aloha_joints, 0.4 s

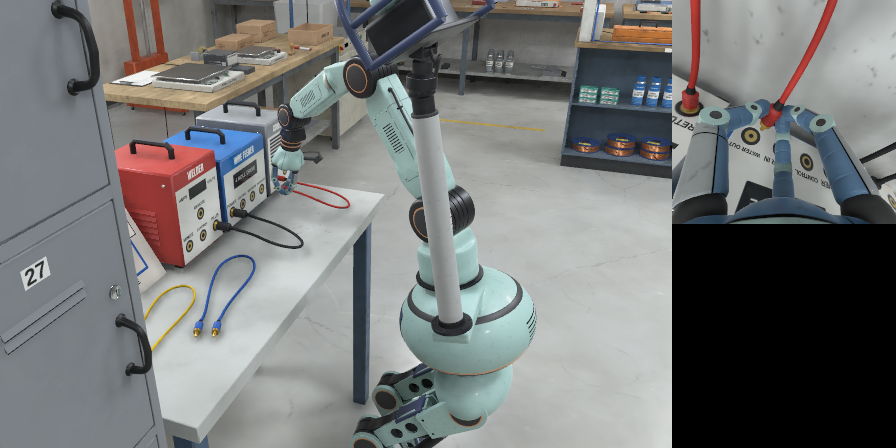R joints 25 20 96 9 42 -122, 494 -226 936, 21 -6 -98, -2 100 -7, 7, tips 0 -26 145, 5 0 146, -4 1 147. Torso joints 200. Base. Camera -302 1352 1696, 33 -83 -45, -93 -36 -1
[0.438, 0.352, 1.671, 0.153, 0.740, -2.124, 0.05, 0.000, -0.026, 0.145, 0.005, 0.000, 0.146, -0.004, 0.001, 0.147, 0.200, 0.000, 0.000, 0.000]

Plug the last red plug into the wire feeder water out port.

[0.452, 0.448, 1.543, 0.240, 0.799, -2.163, 0.27, 0.000, 0.004, 0.128, -0.033, -0.020, 0.107, 0.034, -0.020, 0.105, 0.200, 0.000, 0.000, 0.000]
